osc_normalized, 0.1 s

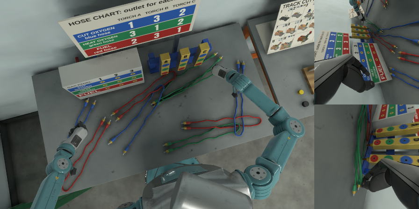R 593 -361 77, 50 -41 -76, 57 82 -7, 0, tips 15 41 124, 19 54 127, 6 45 63. L 444 397 256, 57 31 -76, -47 88 0, 9, tips 15 -29 125, 15 -63 126, 6 -44 75. Base. Camera 264 85 1274, 18 -5 -98, -26 -96 0

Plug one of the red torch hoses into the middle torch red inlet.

[0.000, 0.000, 0.000, 0.000, 0.000, 0.000, 1.00, 0.000, 0.000, 0.000, 0.000, 0.000, 0.000, 0.000, 0.000, 0.000, 0.000, 0.000, 0.000, 0.000, 0.000, 0.000, 0.79, 0.000, 0.000, 0.000, 0.000, 0.000, 0.000, 0.000, 0.000, 0.000, 0.000, 0.000, 0.000]
